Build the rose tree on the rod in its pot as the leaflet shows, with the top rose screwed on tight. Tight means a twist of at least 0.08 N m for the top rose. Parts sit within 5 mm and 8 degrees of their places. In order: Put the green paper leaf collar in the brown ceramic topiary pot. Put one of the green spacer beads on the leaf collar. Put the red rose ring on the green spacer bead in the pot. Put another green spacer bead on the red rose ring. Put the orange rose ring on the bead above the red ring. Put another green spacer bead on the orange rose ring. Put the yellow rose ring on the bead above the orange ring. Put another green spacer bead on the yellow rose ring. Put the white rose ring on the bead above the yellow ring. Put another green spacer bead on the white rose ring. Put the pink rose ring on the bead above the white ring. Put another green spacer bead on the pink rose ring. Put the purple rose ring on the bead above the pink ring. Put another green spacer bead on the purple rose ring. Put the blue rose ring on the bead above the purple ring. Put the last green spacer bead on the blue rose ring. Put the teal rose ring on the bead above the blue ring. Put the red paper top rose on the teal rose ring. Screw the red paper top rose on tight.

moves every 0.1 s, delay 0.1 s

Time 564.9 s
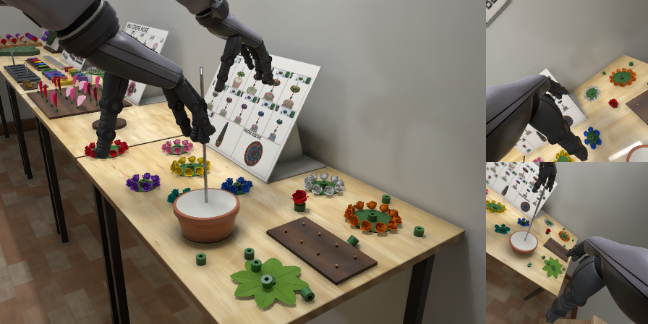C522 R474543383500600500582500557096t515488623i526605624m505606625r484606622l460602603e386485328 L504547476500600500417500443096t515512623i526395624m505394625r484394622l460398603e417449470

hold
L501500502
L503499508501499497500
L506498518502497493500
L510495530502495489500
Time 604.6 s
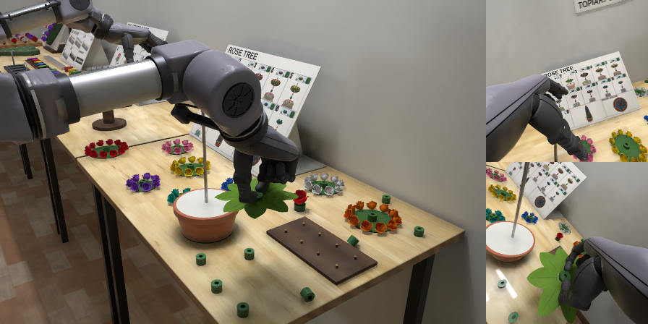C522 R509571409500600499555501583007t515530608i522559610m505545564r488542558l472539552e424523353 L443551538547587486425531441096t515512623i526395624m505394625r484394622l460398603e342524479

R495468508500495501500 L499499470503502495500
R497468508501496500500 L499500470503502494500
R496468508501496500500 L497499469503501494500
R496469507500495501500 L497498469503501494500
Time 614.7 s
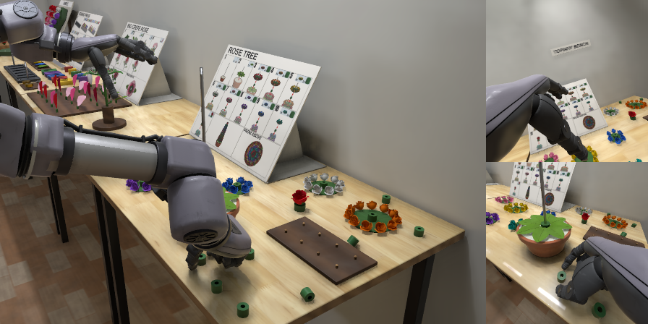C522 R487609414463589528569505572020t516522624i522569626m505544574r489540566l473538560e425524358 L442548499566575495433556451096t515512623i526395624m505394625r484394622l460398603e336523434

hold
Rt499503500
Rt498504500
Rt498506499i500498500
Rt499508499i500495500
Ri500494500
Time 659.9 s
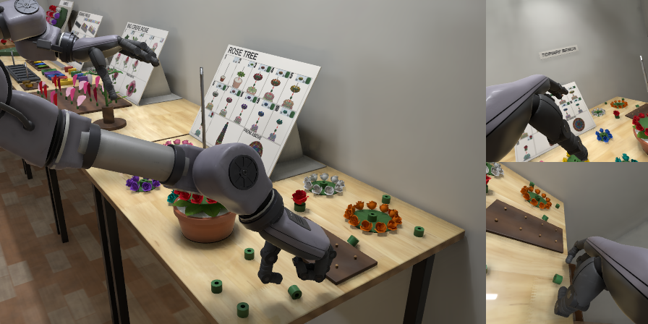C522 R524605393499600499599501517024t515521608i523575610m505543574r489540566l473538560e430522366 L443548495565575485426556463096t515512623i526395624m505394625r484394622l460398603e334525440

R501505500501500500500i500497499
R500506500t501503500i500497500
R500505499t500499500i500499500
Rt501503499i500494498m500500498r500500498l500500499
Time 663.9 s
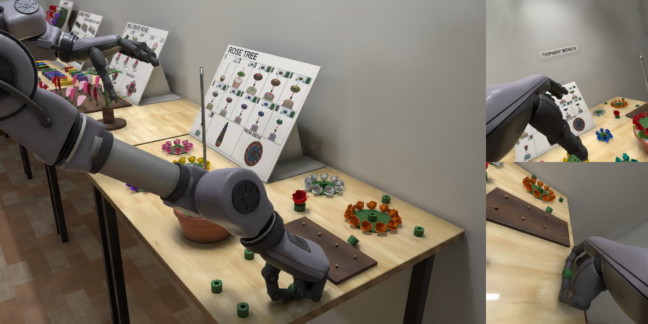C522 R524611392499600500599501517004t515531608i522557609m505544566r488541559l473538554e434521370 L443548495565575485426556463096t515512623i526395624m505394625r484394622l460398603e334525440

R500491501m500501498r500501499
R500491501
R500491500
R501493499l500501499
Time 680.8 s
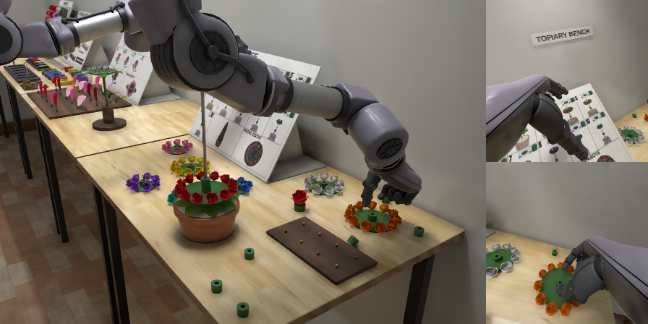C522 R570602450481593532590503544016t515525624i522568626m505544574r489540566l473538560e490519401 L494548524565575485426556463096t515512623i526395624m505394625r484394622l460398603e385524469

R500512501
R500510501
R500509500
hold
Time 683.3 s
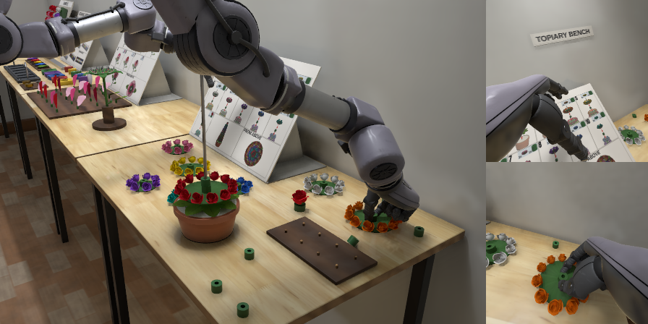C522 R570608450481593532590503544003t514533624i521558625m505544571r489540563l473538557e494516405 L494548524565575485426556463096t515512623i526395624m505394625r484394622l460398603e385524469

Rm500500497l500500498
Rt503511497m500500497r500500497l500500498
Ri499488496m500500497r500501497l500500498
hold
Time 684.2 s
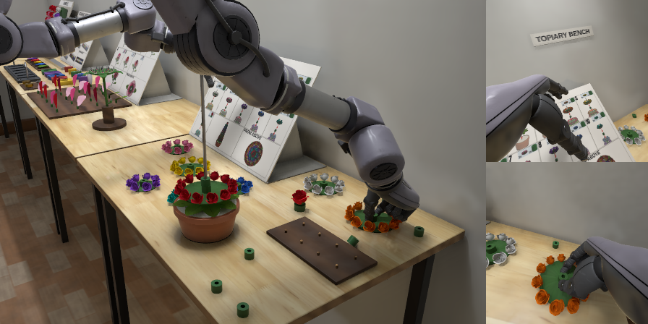C522 R570607450481593532590503544003t514533624i521558626m505544564r488542557l473539552e494516405 L494548524565575485426556463096t515512623i526395624m505394625r484394622l460398603e385525469

R500491499
R501489499r500501499l500501499
R501486500
R500484500
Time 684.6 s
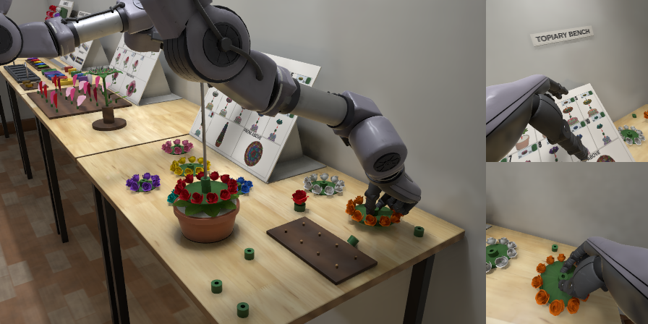C522 R570603450481593532590503544003t514533624i521558626m505545563r488543556l472540551e490518402 L494548524565575485426556463096t515512623i526395624m505394625r484394622l460398603e385525469

R500489500
R500496500
hold
hold
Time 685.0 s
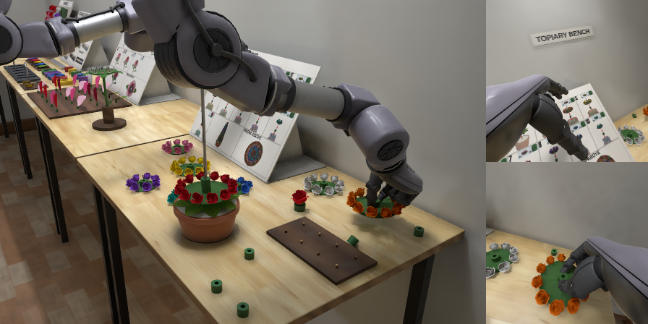C522 R570600450481593532590503544003t514533624i521558626m505545563r488543555l472540551e489519400 L494548524565575485426556463096t515512623i526395624m505394625r484394622l460398603e385525469

B499500500
B493501500
B481502500
B467502500
Rt504511497 B455503499
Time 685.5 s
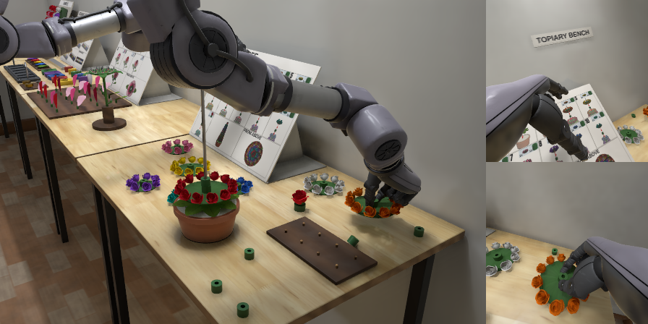C522 R566600448481593532590503544003t514533624i521558626m505545563r488543555l472540551e482519396 L489548522565575485426556463096t515512623i526395624m505394625r484394622l460398603e378525465

B447504499
B442505499
B439505500
B440505500
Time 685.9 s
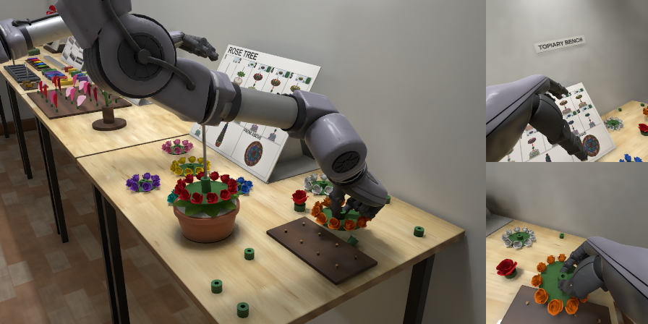C522 R545600435481593532590503544003t515533624i521558626m505545563r488543555l472540551e460519384 L469548509565575485426556463096t515512623i526395624m505394625r484394622l460398603e356525453

B446504499
B452504499
B463503500
B477502500
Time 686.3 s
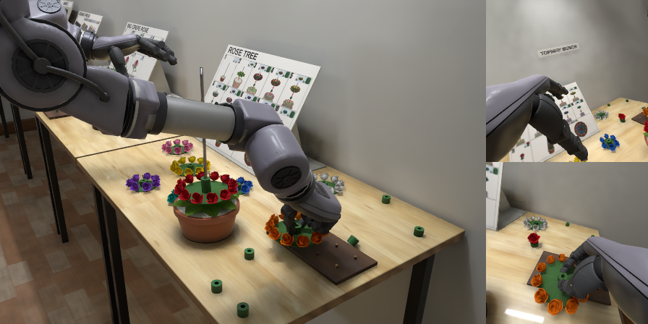C522 R524600423481593532590503544003t515533624i521558626m505545563r488543555l472540551e441519373 L448549497565575485426556463096t515512623i526395624m505394625r484394622l460398603e338524442

R504498502 B490501500
hold
hold
hold
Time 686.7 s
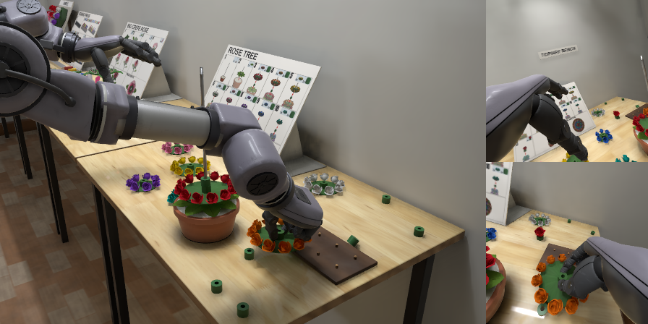C522 R521600421481593532590503544003t515533624i521558626m505545563r488543555l472540551e439519372 L445548495565575485426556463096t515512623i526395624m505394625r484394622l460398603e335524441

hold
hold
hold
R499481501500496500500
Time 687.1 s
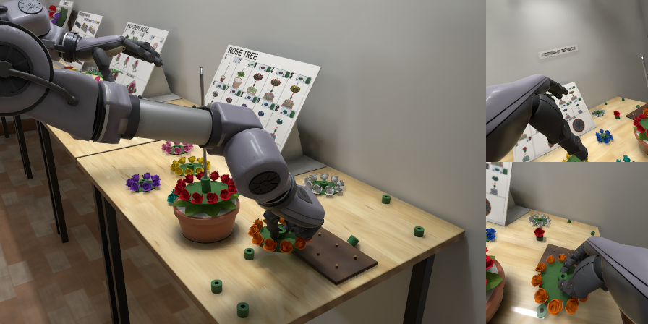C522 R521600421481593532590503544003t515533624i521558626m505545563r488543555l472540551e439519372 L445548495565575485426556463096t515512623i526395624m505394625r484394622l460398603e335524441

R497463501500493500500
R495457500500492500500
R493457501500491501500
R493455501500490501500
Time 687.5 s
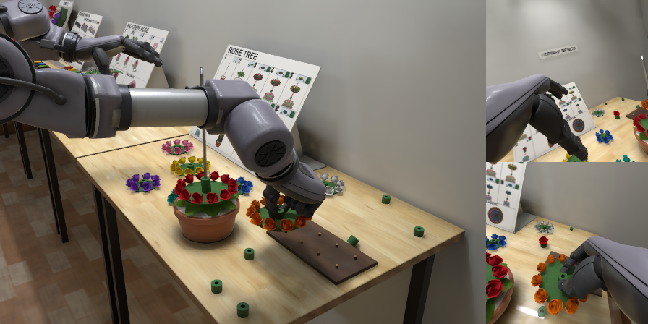C522 R518583422478593529584503554003t515533624i521558626m505545563r488543555l472540551e435521365 L444548495565575484426556463096t515512623i526395624m505394625r484394622l460398603e335525441

R494454502501491500500
R493455502501491501500
R492456503500491501500
R492454503500491501500
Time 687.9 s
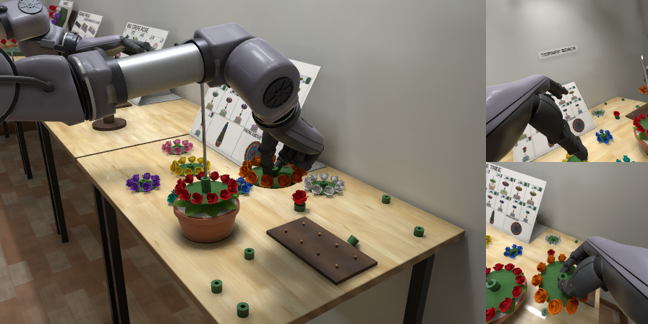C522 R515563422474593526576503565003t515533624i521558626m505545563r488543555l472540551e436520359 L444548495565575485426556463096t515512623i526395624m505394625r484394622l460398603e335525441

R490453504500491501500
R490454504500492501500
R490457503501492501500
R489456502501491501500
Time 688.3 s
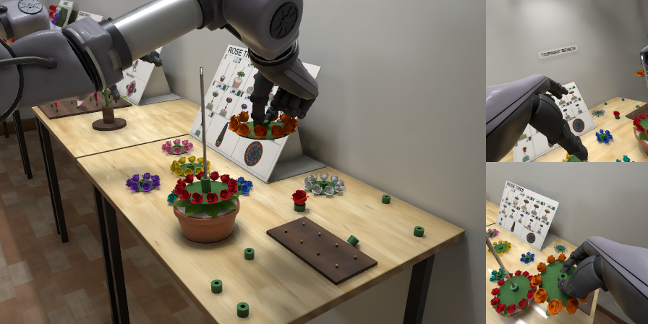C522 R511545424472593523569503572003t515533624i521558626m505545563r488543555l472540551e440518356 L444548495565575485426556463096t515512623i526395624m505394625r484394622l460398603e335525441

R487457502500491501500
R482463509500493501500
R476471517500494501500
R471479526500494501500
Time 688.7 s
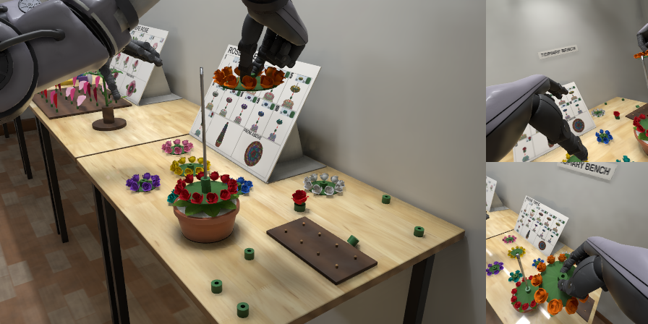C522 R504528426469593520560503580003t515533624i521558626m505545563r488543555l472540551e442518359 L445548495565575485426556463096t515512623i526395624m505394625r484394622l460398603e335525441

R471485530500495500500
R475492527
R481498521
R484500518
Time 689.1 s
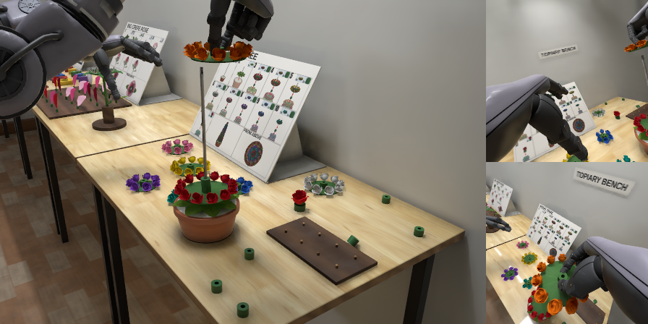C522 R492523439468593519556503583003t515533624i521558626m505545563r488543555l472540551e434521377 L444548495565575485426556463096t515512623i526395624m505394625r484394622l460398603e335524441

R487502516500499501500
R492506510
R497509504
R499507500
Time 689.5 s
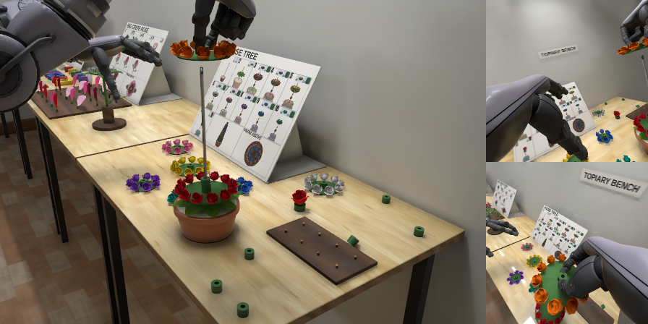C522 R488525443467593518555503583003t515533624i521558626m505545563r488543555l472540551e428521384 L444548495565575485426556463096t515512623i526395624m505394625r484394622l460398603e335524441

hold
hold
hold
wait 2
R501499501
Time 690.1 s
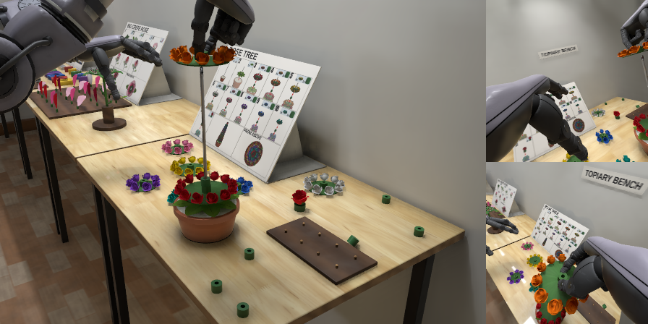C522 R488526443467593518555503583003t515533624i521558626m505545563r488543555l472540551e428521384 L444548495565575485426556463096t515512623i526395624m505394625r484394622l460398603e335524441

hold
hold
hold
R498501498
R496502497
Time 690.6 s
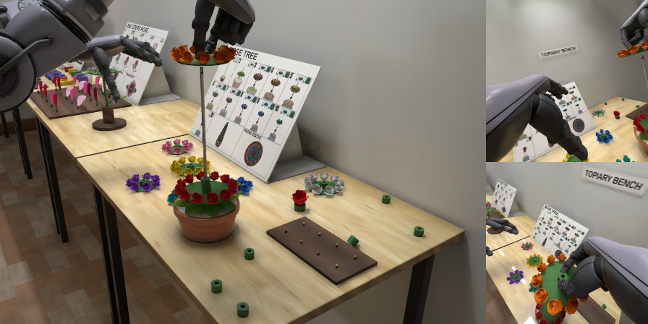C522 R488526443467593518555503583003t515533624i521558626m505545563r488543555l472540551e428521384 L444548495565575485426556463096t515512623i526395624m505394625r484394622l460398603e335524441

R497503498
R499504500
R500503501
hold
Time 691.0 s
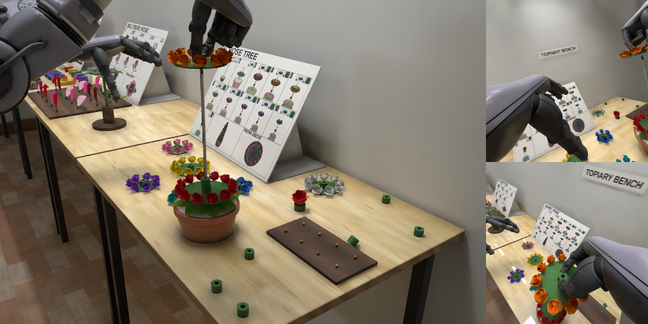C522 R487527443467593518555503583003t515533624i521558626m505545563r488543555l472540551e427522383 L444548495565575485426556463096t515512623i526395624m505394625r484394622l460398603e335525441

hold
R501500500
R501501500
hold
R500502499
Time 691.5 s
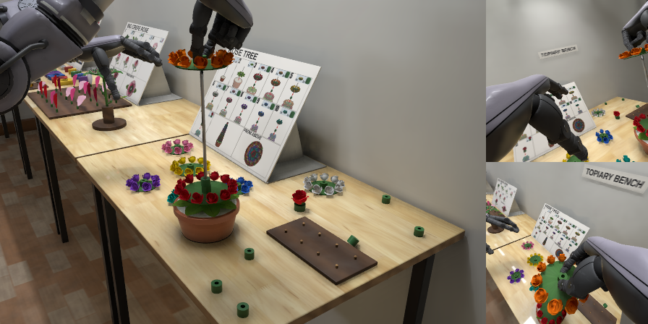C522 R487528443467593518555503583003t515533624i521558626m505545563r488543555l472540551e427522383 L444548495565575485426556463096t515512623i526395624m505394625r484394622l460398603e335524441

R500502500
R500503500
R500504500
R500506499
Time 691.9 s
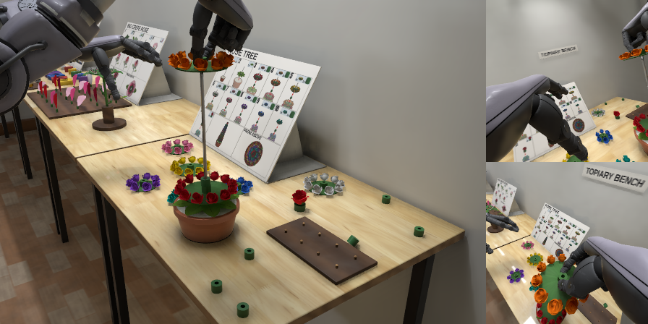C522 R487529443467593518555503583003t515533624i521558626m505545563r488543555l472540551e426522383 L444548495565575485426556463096t515512623i526395624m505394625r484394622l460398603e335524441

R500506499
R499505500
hold
hold
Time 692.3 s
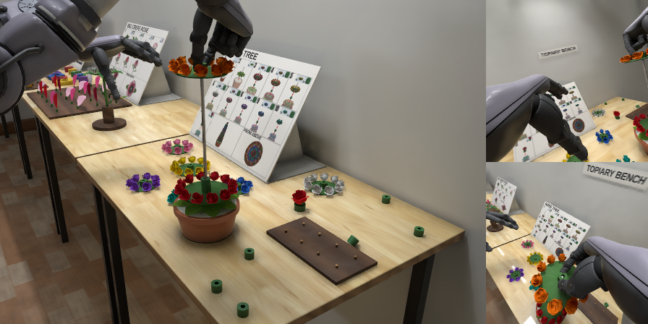C522 R487531442467593518555503583003t515533624i521558626m505545563r488543555l472540551e425522382 L444548495565575485426556463096t515512623i526395624m505394625r484394622l460398603e335524441

hold
R500507499t501512497
R500515499
R499526500
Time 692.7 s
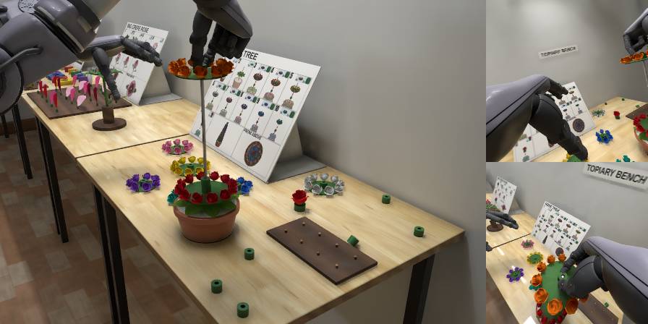C522 R487533442467593518555503583003t515534624i521558626m505545563r488543555l472540551e424523381 L444548495565575485426556463096t515512623i526395624m505394625r484394622l460398603e335525441

R498535499
R499540499
R500541499t504510497
R499542500
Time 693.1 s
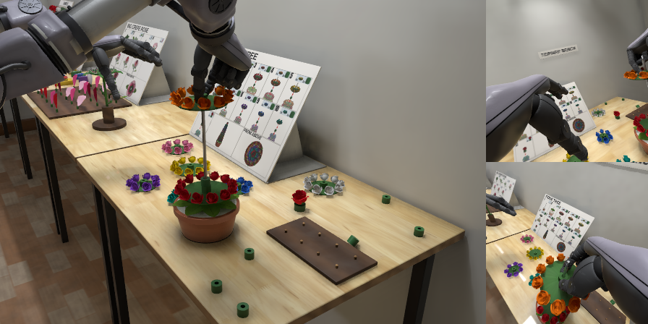C522 R486551442466592518555504583002t514534624i521558626m505545563r488543555l472540551e420524378 L444548495565575485426556463096t515512623i526395624m505394625r484394622l460398603e335525441

R499540501
R500540501
R501539500
R501536500
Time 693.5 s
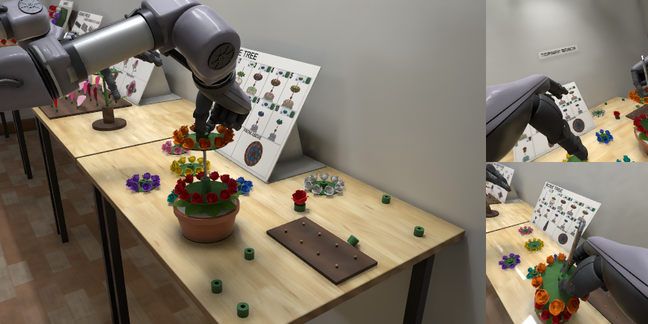C522 R486566443466592518555504583003t515534624i521558626m505545563r488543555l472540551e419525377 L444548495565575485426556463096t515512623i526395624m505394625r484394622l460398603e335524441

R501532500500501499500
R501523499
R500515499
R500507500
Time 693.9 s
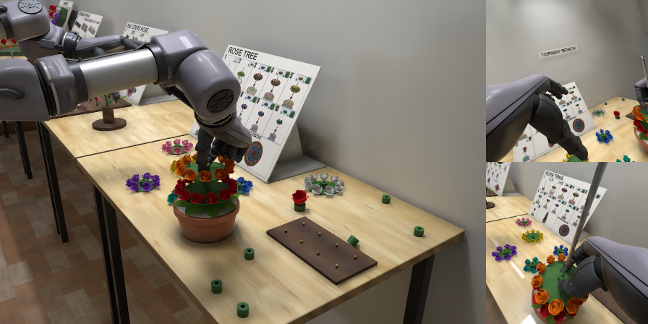C522 R487579442467593518556503583003t515533624i521558626m505545563r488543555l472540551e419525377 L444548495565575485426556463096t515512623i526395624m505394625r484394622l460398603e335524441

hold
R500500500
hold
Rt502508498i499491497
Rt501503499i500497499
